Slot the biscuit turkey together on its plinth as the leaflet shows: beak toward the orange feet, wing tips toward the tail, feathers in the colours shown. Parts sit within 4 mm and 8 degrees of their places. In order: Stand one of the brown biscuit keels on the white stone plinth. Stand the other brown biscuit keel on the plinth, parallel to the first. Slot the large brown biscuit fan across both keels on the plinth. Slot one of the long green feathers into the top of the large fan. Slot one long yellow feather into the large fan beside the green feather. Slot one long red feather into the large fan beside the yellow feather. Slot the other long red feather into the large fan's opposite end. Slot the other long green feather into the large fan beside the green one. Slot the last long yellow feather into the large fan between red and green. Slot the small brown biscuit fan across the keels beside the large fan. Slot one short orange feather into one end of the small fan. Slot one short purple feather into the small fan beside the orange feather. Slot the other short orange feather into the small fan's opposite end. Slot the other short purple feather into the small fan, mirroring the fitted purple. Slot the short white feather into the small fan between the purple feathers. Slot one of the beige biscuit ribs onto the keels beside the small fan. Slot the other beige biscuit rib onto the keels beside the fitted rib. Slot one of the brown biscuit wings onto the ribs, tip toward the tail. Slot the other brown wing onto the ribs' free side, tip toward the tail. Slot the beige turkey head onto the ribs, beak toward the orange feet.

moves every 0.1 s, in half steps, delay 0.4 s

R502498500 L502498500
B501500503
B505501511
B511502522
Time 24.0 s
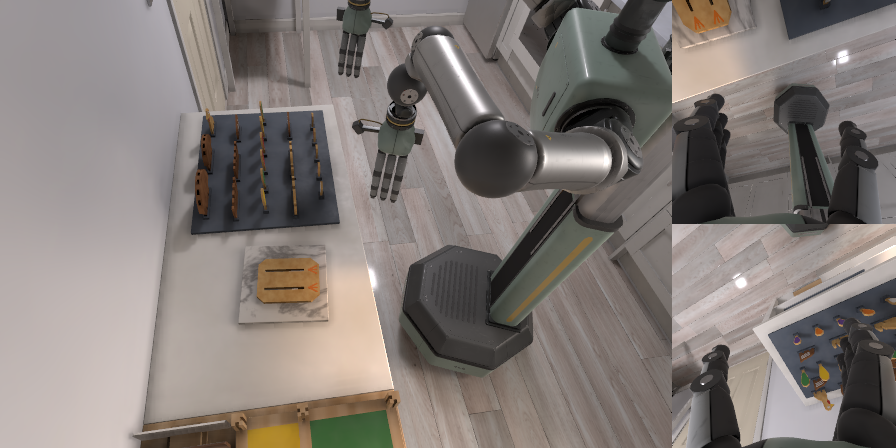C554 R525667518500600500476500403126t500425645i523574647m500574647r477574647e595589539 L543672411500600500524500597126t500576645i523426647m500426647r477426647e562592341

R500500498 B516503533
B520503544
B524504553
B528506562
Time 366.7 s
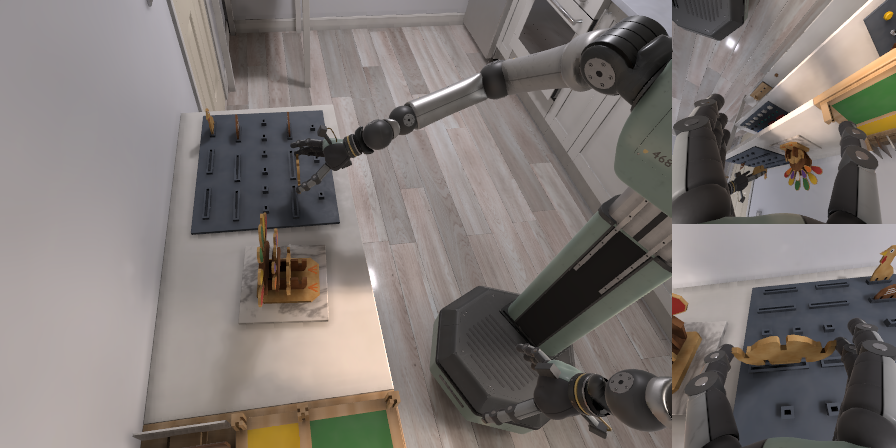C554 R489705439414550491490500599117t500432646i523578645m500566648r477589640e619659482 L595692296469591529431500428126t500576645i523426647m500426647r477426647e677600239

R513490418
R515492420
R517496420500502500500e477520454
R519498419
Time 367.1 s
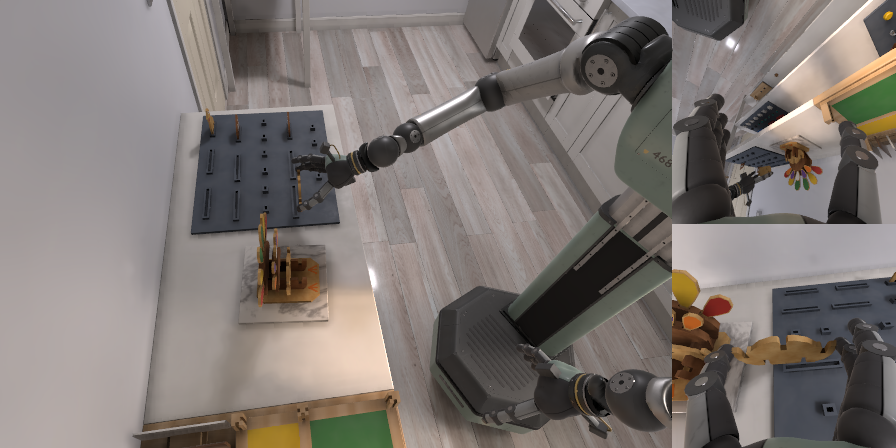C554 R491703421414550492491500600117t500432646i523578645m500566648r477589640e616664476 L595692296469591529431500428126t500576645i523426647m500426647r477426647e677600239

R519500419500502500500
R519500419500502500500e470518445
R519500419
R518502424500502500500
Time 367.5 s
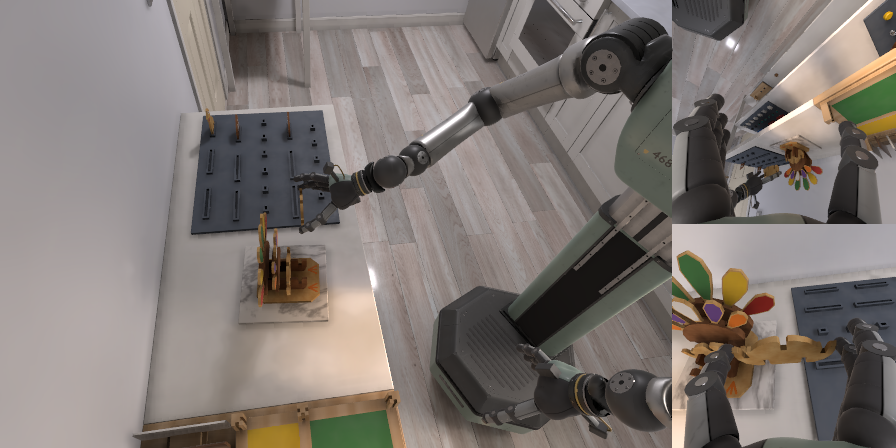C554 R493701403414550493492500600116t500432646i523578645m500566648r477589640e612669467 L595692296469591529431500428126t500576645i523426647m500426647r477426647e677600239

R510504430
R498508444e476506446
R487510459
R483510474
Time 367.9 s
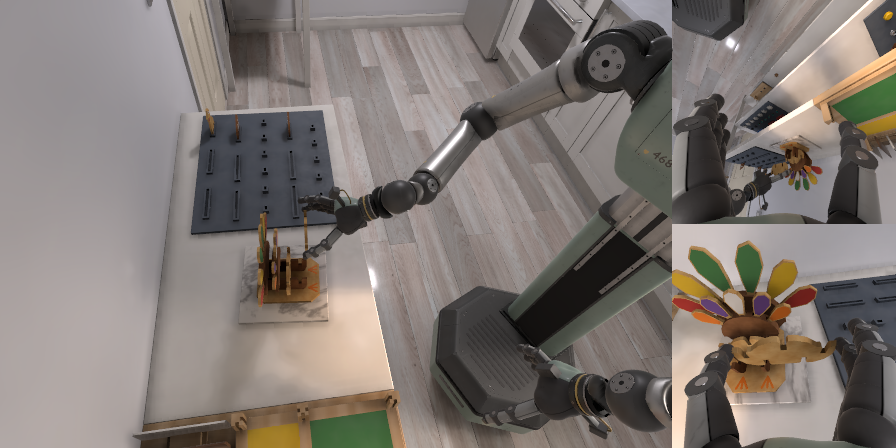C554 R497702385414550494493500600116t500432646i523578645m500566648r477589640e606672456 L595692296469591529431500428126t500576645i523426647m500426647r477426647e678600239

R488508485
hold
hold
hold
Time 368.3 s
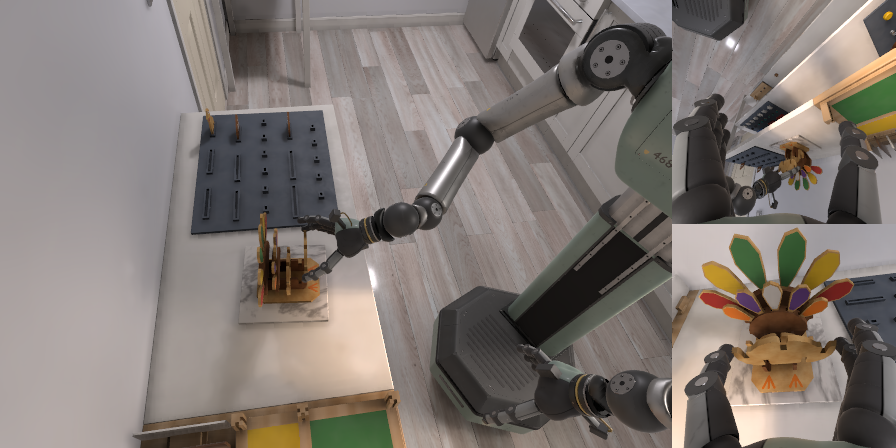C554 R496704373414550495494500600116t500432646i523578645m500566648r477589640e601674444 L595692295469591529431500428126t500576645i523426647m500426647r477426647e678600239

hold
hold
R500500502
R500500504
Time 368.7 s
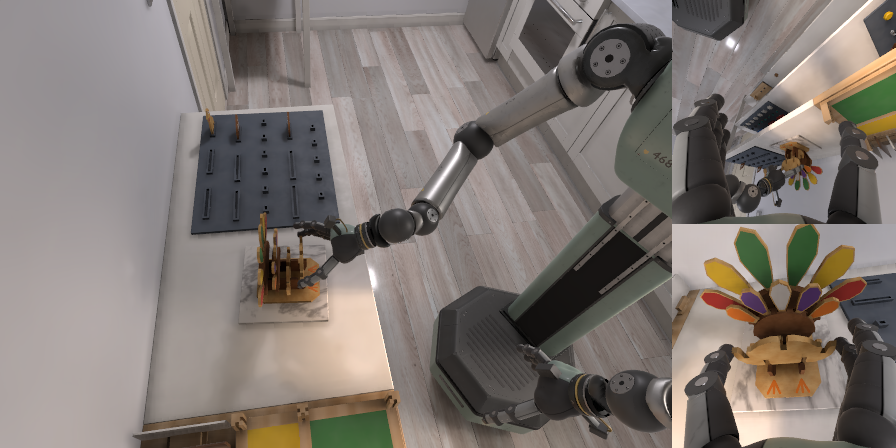C554 R494705371414550495494500600116t500432646i523578645m500566648r477589640e601675442 L595692296469591529431500428126t500576645i523426647m500426647r477426647e678600239

hold
hold
hold
hold
hold
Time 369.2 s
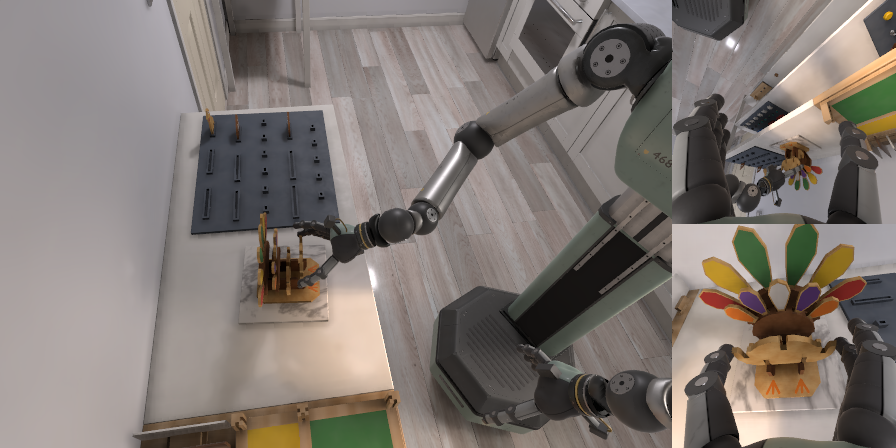C554 R494706371414550495494500600116t500432646i523578645m500566648r477589640e601675442 L595692295469591529431500428126t500576645i523426647m500426647r477426647e678600239

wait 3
R502498500500502502500
R500502498
R500506496500502502500
R498508498
R498508500
R498508502
R500510502
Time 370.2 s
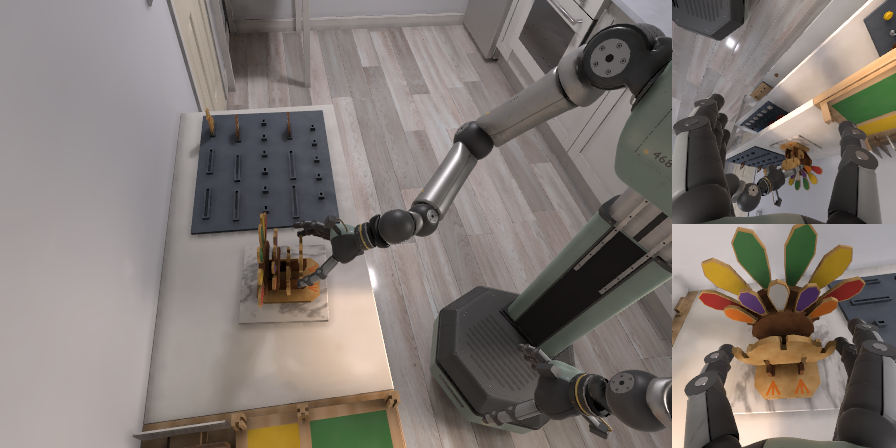C554 R494706371413550495495500600116t500432646i523578645m500566648r477589640e601675441 L595692296469591529431500428126t500576645i523426647m500426647r477426647e678600239

R500510502
R502510502
R502508500
R502508500
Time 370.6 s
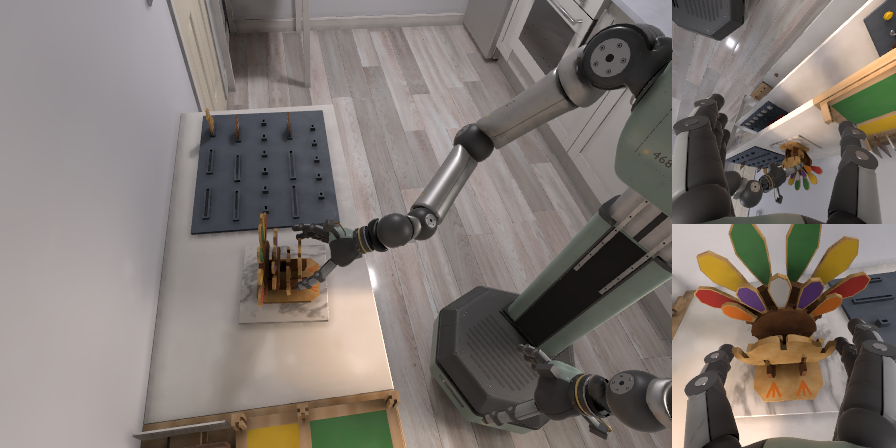C554 R493708370413549496495500600116t500432646i523578645m500566648r477589640e601675440 L595692295469591529431500428126t500576645i523426647m500426647r477426647e678600239

R502508502
R502508502e496498498
R502508502
R502506502
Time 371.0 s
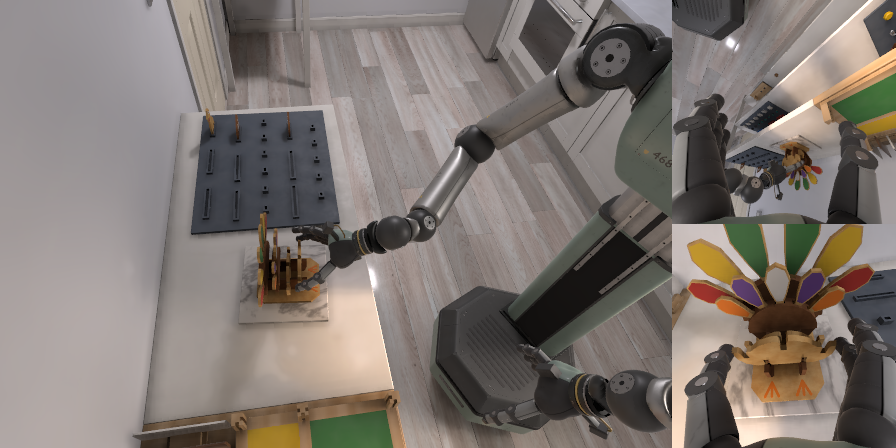C554 R493711371413549496495500600116t500432646i523578645m500566648r477589640e601676439 L595692296469591529431500428126t500576645i523426647m500426647r477426647e678600239

R502508500
R502508500
R502510502
R502510502
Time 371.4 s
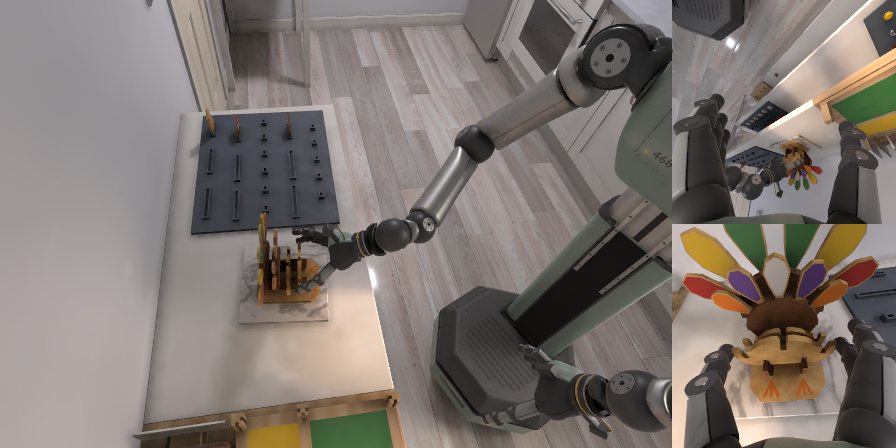C554 R493713371413549496495500600116t500432646i523578645m500566648r477589640e601675439 L595692295469591529431500428126t500576645i523426647m500426647r477426647e678600239

R502508502
R502506500
R504506502
R502504502
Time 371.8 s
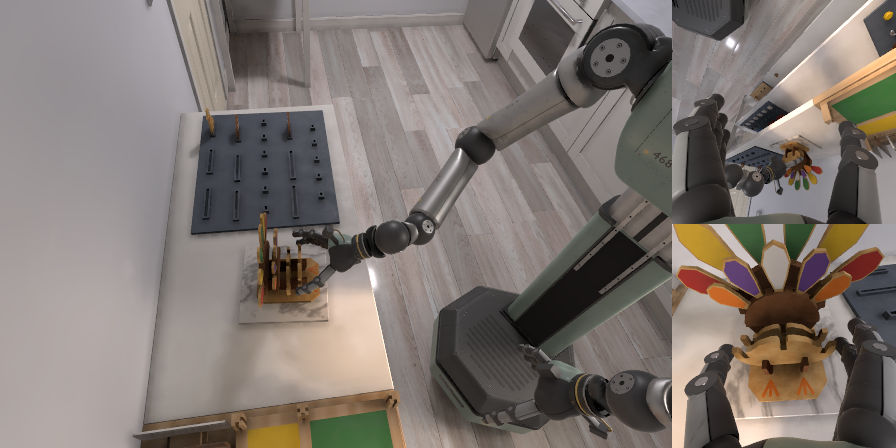C554 R493715371413549496495500600116t500432646i523578645m500566648r477589640e602676439 L595692295469591529431500428126t500576645i523426647m500426647r477426647e678600239

R502504502
R502504500
R502504500
hold
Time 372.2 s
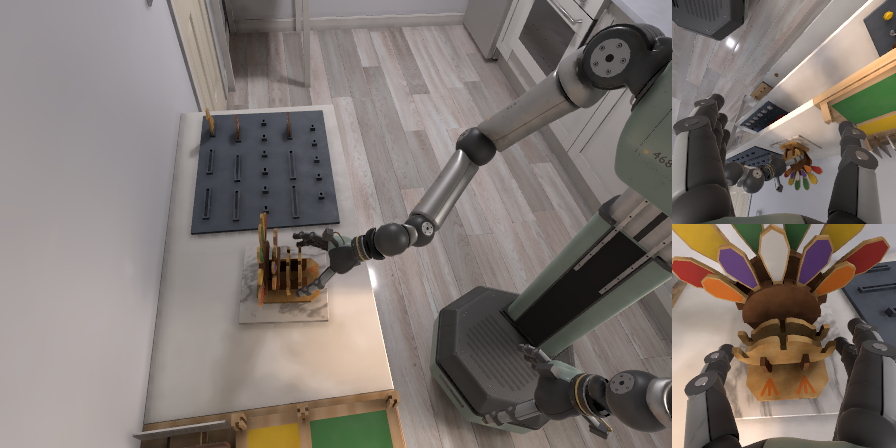C554 R493717371413549496495500600116t500432646i523578645m500566648r477589640e602676438 L595692295469591529431500428126t500576645i523426647m500426647r477426647e678600239

hold
hold
hold
hold
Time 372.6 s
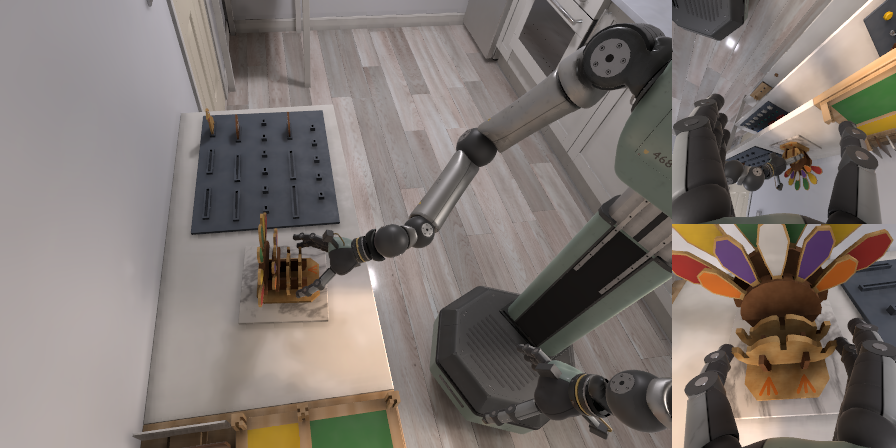C554 R493718371413549496495500600116t500432646i523578645m500566648r477589640e602677438 L595692296469591529431500428126t500576645i523426647m500426647r477426647e678600239

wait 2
Rt500509502m500487502
Rt500502501m500497501
Rt500499500m500501500
hold
Rt500499500
Rm500500501
Rt500497501m500503501
hold
Rt500497500i500508496m500502500r500505497
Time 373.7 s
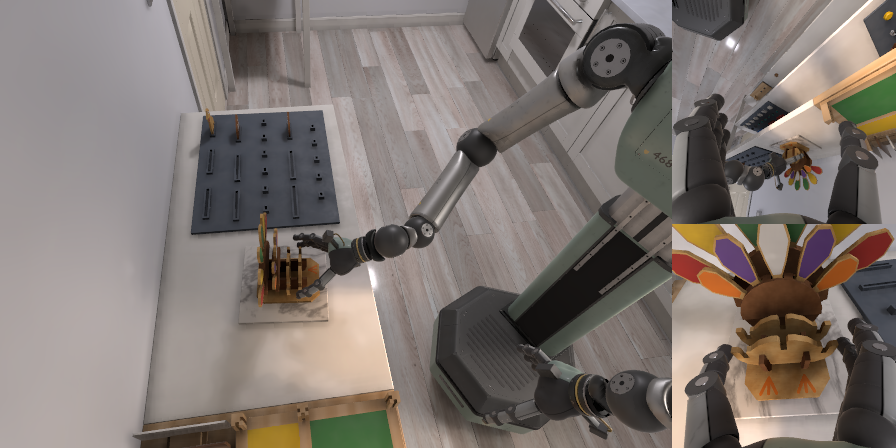C554 R493718370413549496495500600121t500430645i523578645m500568647r477589640e602677437 L595692295469591529431500428126t500576645i523426647m500426647r477426647e678600239

Ri500514493m500502499r500507495
Rt500499499i500514492r500509493
Rt500499499i500513491m500502499
Ri500512491r500507494
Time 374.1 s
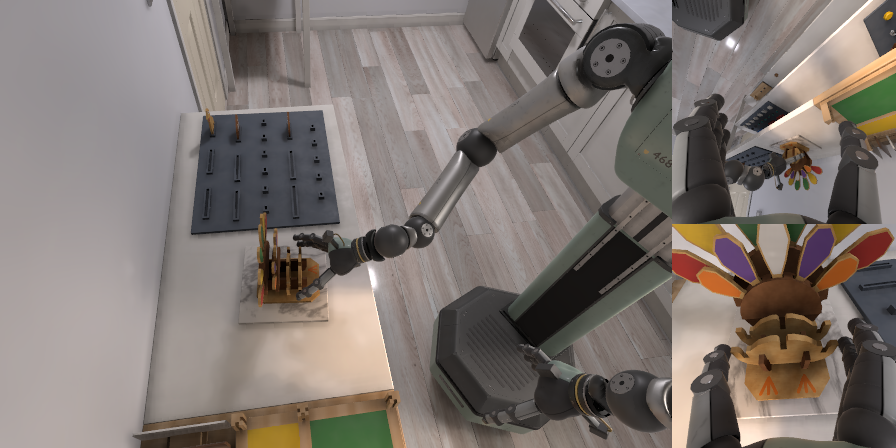C554 R493719371413549496495500600126t500426646i523578645m500571648r477589640e602677437 L595692295469591529431500428126t500576645i523426647m500426647r477426647e678600239

Rt500499500r500507494
Rt500499500i500506496
R504494502
R518486502
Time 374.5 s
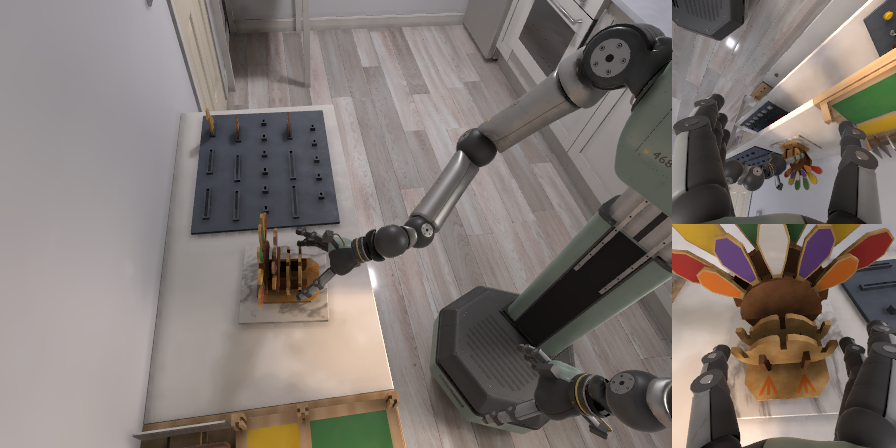C554 R493719371413549496495500600126t500426645i523595635m500573647r477596635e602677437 L595692295469591529431500428126t500576645i523426647m500426647r477426647e678600239

R535476504
R551464506i500502498e505496530
R560456514502498500500
R559454528506494495500
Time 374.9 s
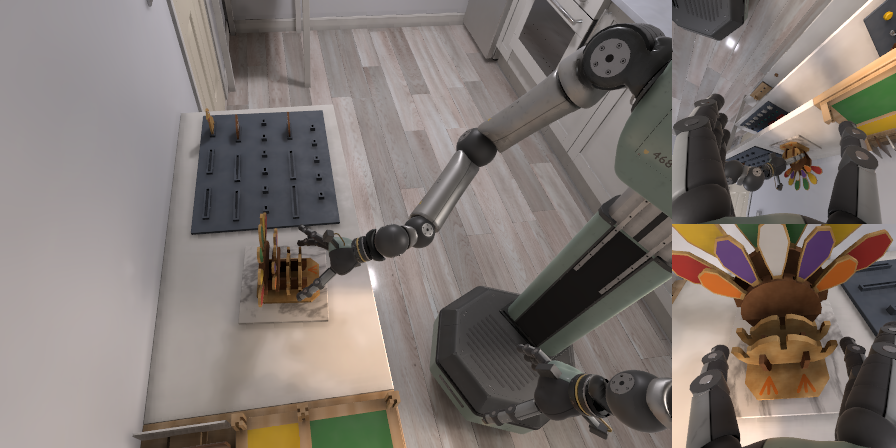C554 R494718371413549496495500600126t500424645i523602630m500573647r477602630e602677438 L595692295469591529431500428126t500576645i523426647m500426647r477426647e678600239

R555458540507490493500
R550460549509488493500e512474575
R548464553511486493500
R545468559511484491500
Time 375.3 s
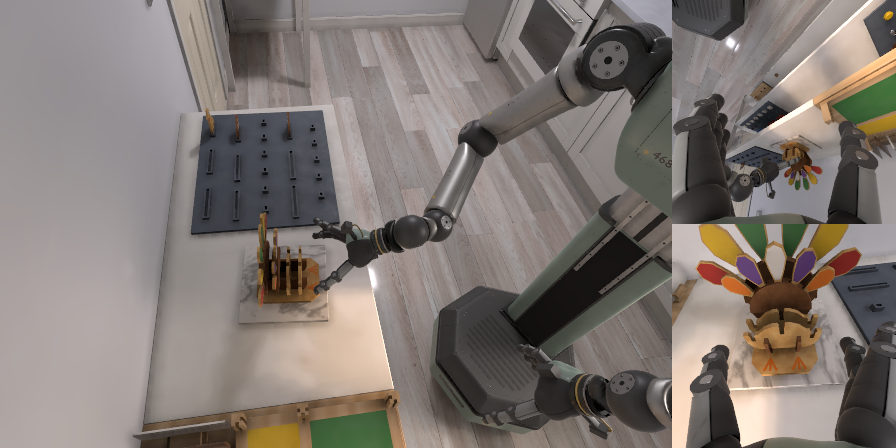C554 R505710372413550495493499600126t500424645i523601631m500573647r477603629e604676445 L595692295469590529431500428126t500576645i523426647m500426647r477426647e678600239

R543476564513480489500
R542480568515478488500e568480569
R540482570515480488500
R534486569515480486500e575506520
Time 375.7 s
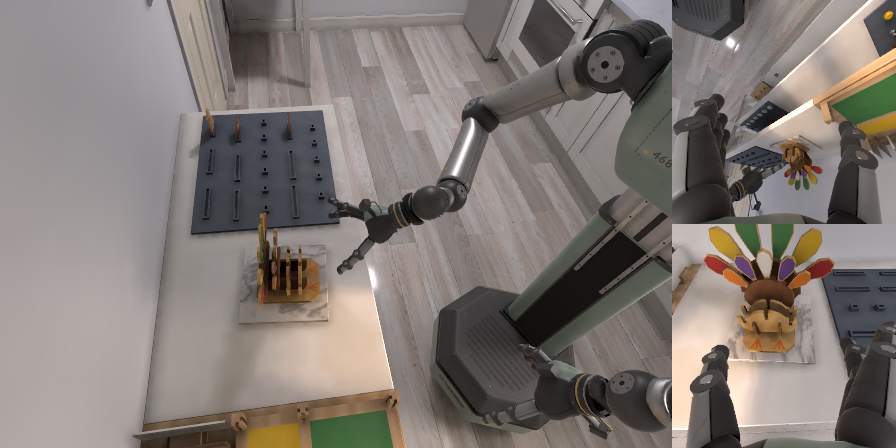C554 R516702383417555491483492598126t500424645i523601631m500573647r477603629e608671461 L595692296469590529431500428126t500576645i523426647m500426647r477426647e678600239

R529488565515480486500e550500513
R529490559513482489500
R526494551511484491500e506486517
R522494540509488491500
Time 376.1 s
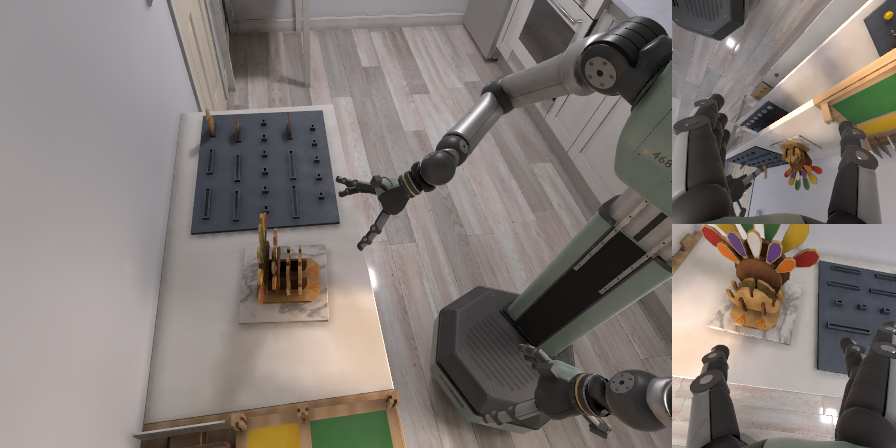C554 R525698397424564485468484593126t500424645i523601631m500573647r477603629e623666476 L595692296469591529431500428126t500576645i523426647m500426647r477426647e678600239

R515492529507492493500
R510494515
R504498504502498498500
hold
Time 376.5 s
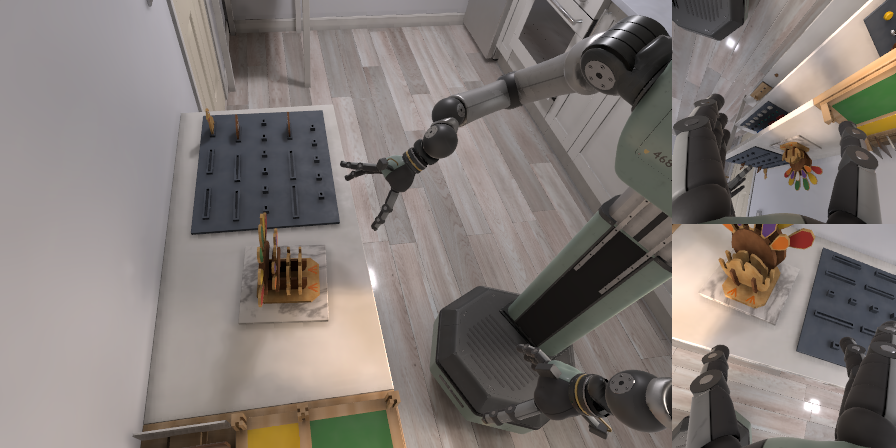C554 R530697410432571482455479587126t500424645i523601631m500573647r477603629e631664481 L595692296469591529431500428126t500576645i523426647m500426647r477426647e677600239

hold
hold
hold
hold
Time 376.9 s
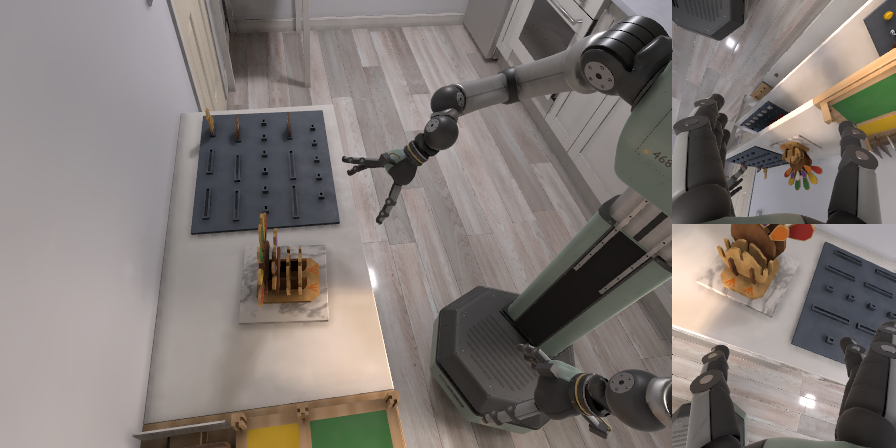C554 R532696412434573482452478585126t500424645i523601631m500573647r477603629e630662483 L595692296469591529431500428126t500576645i523426647m500426647r477426647e677600239

R504498498
hold
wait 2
R505500508504496498500t500503500i500501499m500498500
R509502513508490495500t500506500m500494500
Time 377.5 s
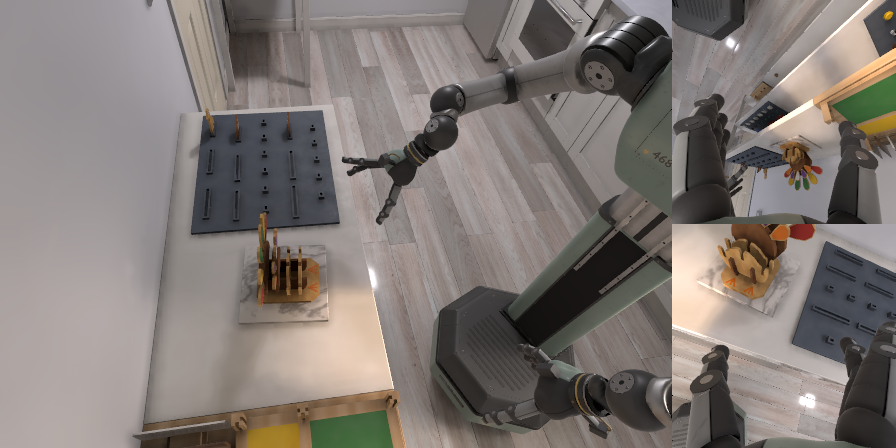C554 R532696412434573482452478585126t500424645i523601630m500573647r477603629e630662483 L595692296469591529431500428126t500576645i523426647m500426647r477426647e677600239

R514506521511484491500t500509500m500491500
R519508526515478486500t500510500m500490500
R521506530517476486500t500510499i500502498m500490499
R521508528517478486500t500508499m500490499
R519506526517478486500t500507500m500490500
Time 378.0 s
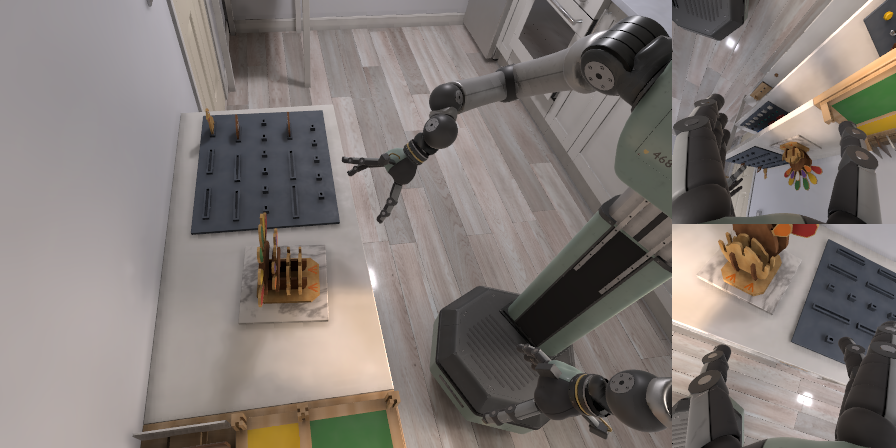C554 R533696413436575481448477582125t500427645i523601631m500570647r477603629e628660484 L595692296469591529431500428126t500576645i523426647m500426647r477426647e677600239

R519506526519478486500t500506500m500490500e458442525
R519506526519478486500t500507500m500489500e457428529
R521508526516478484500t500508500m500489500e459424527
R521508526514478484500t500508500m500488500e460428520
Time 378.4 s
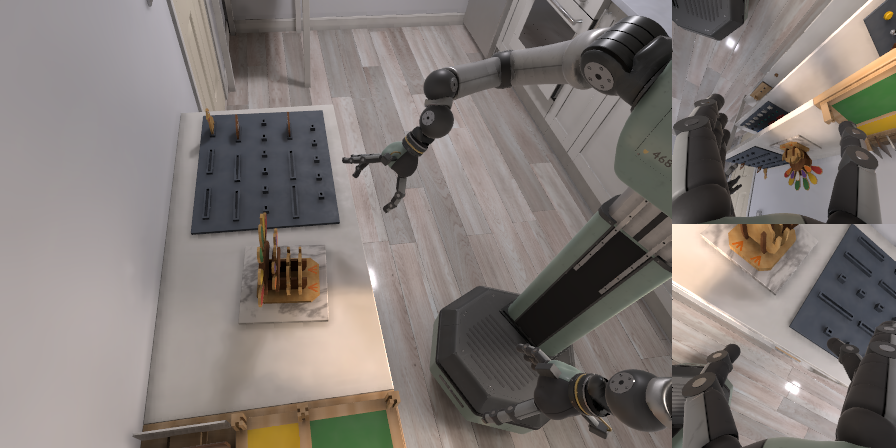C554 R537699419447582480433474570100t500439645i523600631m500557647r477603629e623653489 L595692296469591529431500428126t500576645i523426647m500426647r477426647e677600239

R519506526517476486500t500509500m500488500e460428517
R519506526517476486500t500509500m500488500e461434508
R519506524517478486500t500509500m500489500
R521508524517478486500t500509500m500495500e464448500
